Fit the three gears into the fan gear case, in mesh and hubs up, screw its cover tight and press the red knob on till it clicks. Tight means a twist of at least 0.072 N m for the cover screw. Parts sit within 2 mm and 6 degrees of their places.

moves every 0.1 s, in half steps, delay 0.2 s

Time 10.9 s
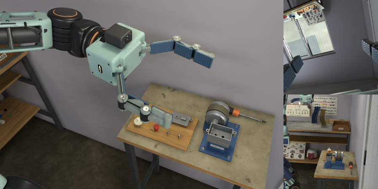C545 R515568318583513446555498583138e385541310

R506512500504500501500
R511524500508500503500
R514534500514500506500
R514540500518500507500
R510546504520502508500
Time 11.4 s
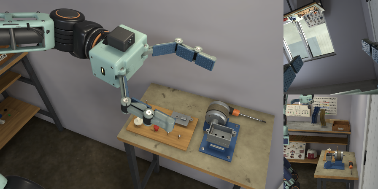C545 R517571318583516446555496583138e386540310

R503548511520504508500
R496548518521506507500e533484490
R486552523523508508500e538482484
R479554527523510511500e544480482
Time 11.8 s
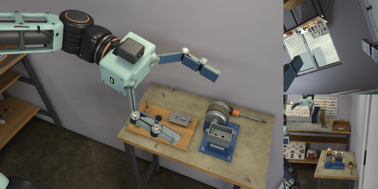C545 R518581319581528448557487581138e392538309

R472556528523512511500e547480482
R465562533523514514500e554480480
R455562534523516517500e559482480
R446562537524518518500e564482481
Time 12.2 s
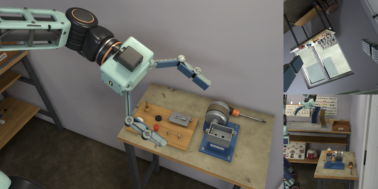C545 R514592325574542448564478573138e401534306

R436560536523518520500e569484481
R425558536520520523500e576488483
R418554534516522527500e582492488
R427548534509512528500
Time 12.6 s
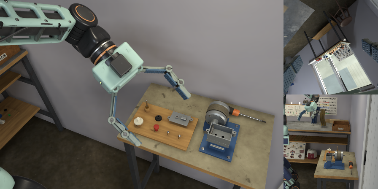C545 R502606332561560448576476560138e414530302

R483542531497480525500
R547532530486446520500
R581526530479430516500
R584522532475422511500
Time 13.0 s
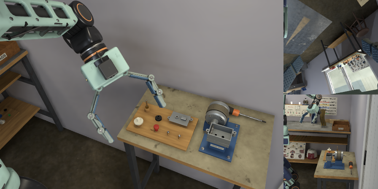C545 R490616339548572449581487558138e429529300

R579520537469416509500
R569518541465414507500
R561520544459412507500
R550522547455410506500
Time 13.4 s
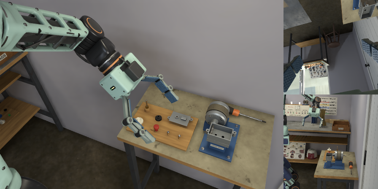C545 R506622346564569467537509592138e432529300

R537524548453408504500
R526530548449406503500e487500496
R509536545448404502500e492500494
R493540544448404502500e493500493
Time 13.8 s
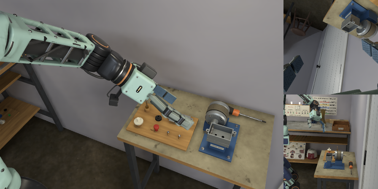C545 R517627356574566491473541587138e432529299

R480546545442394499500e494500492
R469550557439380496500e500500492
R462538561449386492500e501500493
R453530558455390489500e503500494
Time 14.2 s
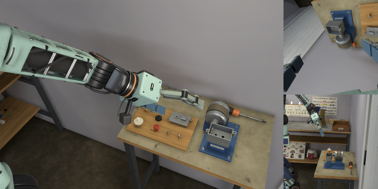C545 R517635365571569517430565530138e431529299

R439534544456390487500e504500496
R428538530460390489500
R425536527466398492500
R438524543476416496500e513504527
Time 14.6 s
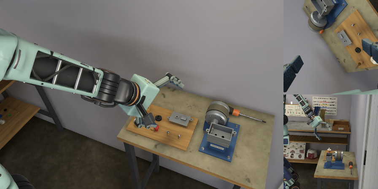C545 R506644377550575543446566447138e432529298

R452514557483432500500e511506545
R452510562482428499500e507510561
R455508551480430497500e499510564
R462506533480442497500e493510555
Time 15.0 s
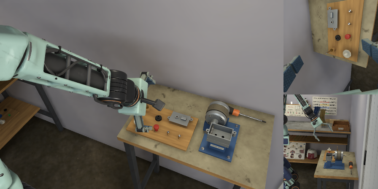C545 R493649384523582552493555417138e435529302

R470504518482450496500e487510550
R472502511480452494500e482512547
R475498506480454494500e479512541
R479494499479456493500e477512540
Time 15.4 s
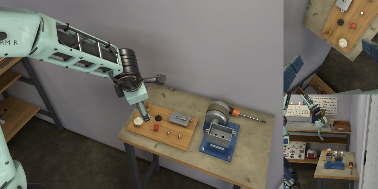C545 R484650392502590544535541416138e433532315

R484492493479460493500e473510535
R486490492480464492500e470512533
R490486490480466492500e469512528
R491482489480470492500e472512526
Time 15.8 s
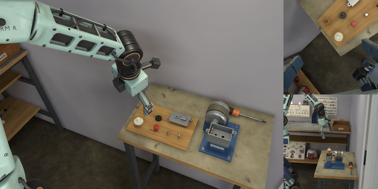C545 R479649392494595529564526427138e428534323

R493482487482474493500e472510523
R494480489483476494500e473510518
R496482490486480494500e476510516
R497482492487484493500e477508511
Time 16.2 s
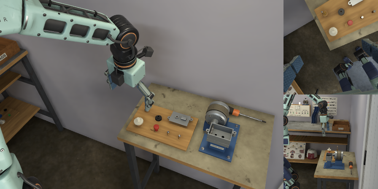C545 R477645389495599514580512442138e421536328

R497484492489486494500e480506511
R497486494490490496500e484506510
R497490494492492497500e487506507
R499492496496494499500e493504504
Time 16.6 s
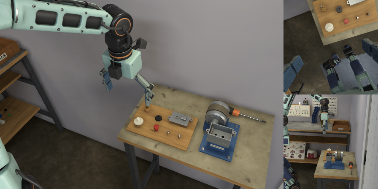C545 R477641387499600504588503453138e416538331

hold
R500498500
hold
hold
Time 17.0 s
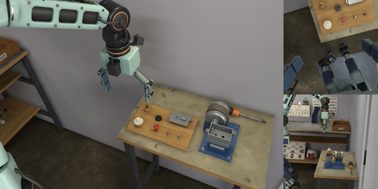C545 R476639386500600501590500457138e415539332

R500502500499500499460
R503514503499500499460
R506528508500500500460
R509544514500500500460
R510554518500500500460
